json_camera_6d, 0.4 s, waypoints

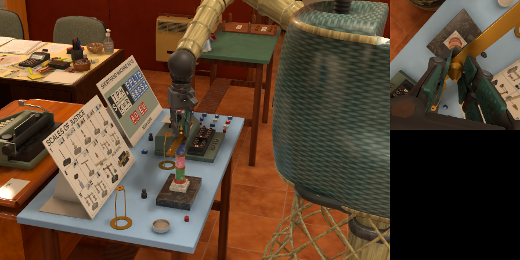R -48 -1 1747, -3 90 43, -95 11 -28, 22. Base. Camera 997, 3 -91 -42
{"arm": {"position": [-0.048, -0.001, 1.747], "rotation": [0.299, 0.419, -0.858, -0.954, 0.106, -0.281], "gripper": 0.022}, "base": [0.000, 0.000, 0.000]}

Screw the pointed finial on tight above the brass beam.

{"arm": {"position": [-0.048, 0.000, 1.746], "rotation": [-0.519, 0.357, -0.777, -0.854, -0.238, 0.462], "gripper": 0.011}, "base": [0.000, 0.000, 0.000]}
